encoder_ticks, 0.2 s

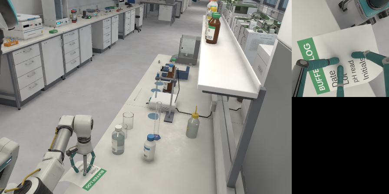R joints 129 7 -79 108 117 -95 -16, 464 149 12, -5 0 -100, -51 86 2, 26, tips 0 -9 199, 31 18 199, -12 7 199. Torso joints 132. Base. Camera 889 -651 890, -16 88 -45, 97 21 7
3521,2124,1150,3282,3376,968,1870,26,0,-9,199,31,18,199,-12,7,199,132,0,0,2048

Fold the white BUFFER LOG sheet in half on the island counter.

3533,2124,1154,3332,3366,981,1904,29,0,-13,200,31,17,199,-11,7,200,132,0,0,2048
